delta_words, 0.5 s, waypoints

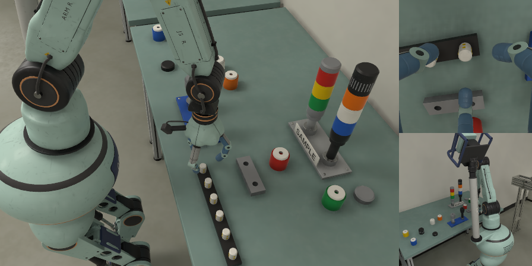R 18 737 608, 0 100 0, 43 0 90, 64, tips 0 -40 146, 35 20 146, -35 20 146. Base. Camera 804, 1 73 69, 100 -1 0

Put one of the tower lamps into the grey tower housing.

R left 1 down 12 near 1 tipaway 0 close 22t500511500i490494500m510495500 B500500500
